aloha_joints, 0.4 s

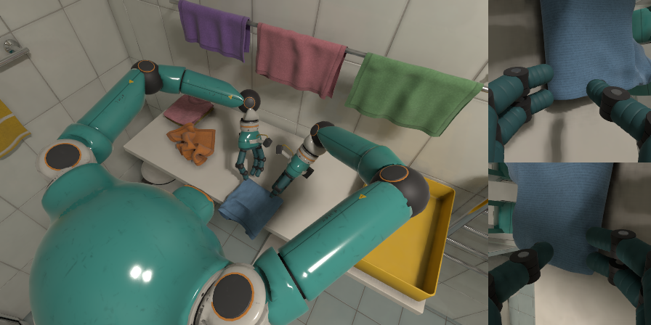R joints 107 50 -107 88 142 -71 37, 399 -94 921, -49 27 -83, 87 12 -48, 26, tips 0 -22 146, 12 21 147, -12 21 147. L joints 99 42 -91 85 -49 71 -137, 409 11 918, -44 -33 -84, -90 20 39, 26, tips 0 22 146, 12 -21 147, -12 -21 147. Torso joints 471. Base. Camera -22 -296 1667, 48 37 -79, 59 -81 -2
[1.723, 0.733, -1.593, 1.476, -0.850, 1.235, -2.395, 0.21, 0.000, 0.022, 0.146, 0.012, -0.021, 0.147, -0.012, -0.021, 0.147, 1.865, 0.871, -1.872, 1.543, 2.477, -1.242, 0.637, 0.20, 0.000, -0.022, 0.146, 0.012, 0.021, 0.147, -0.012, 0.021, 0.147, 0.471, 0.000, 0.000, 0.000]

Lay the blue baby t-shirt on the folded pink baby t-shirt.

[1.746, 0.746, -1.644, 1.561, -0.930, 1.099, -2.330, 0.20, 0.000, 0.022, 0.146, 0.012, -0.021, 0.147, -0.012, -0.021, 0.147, 1.872, 0.909, -1.915, 1.615, 2.424, -1.103, 0.649, 0.20, 0.000, -0.022, 0.146, 0.012, 0.021, 0.147, -0.012, 0.022, 0.147, 0.470, 0.000, 0.000, 0.000]
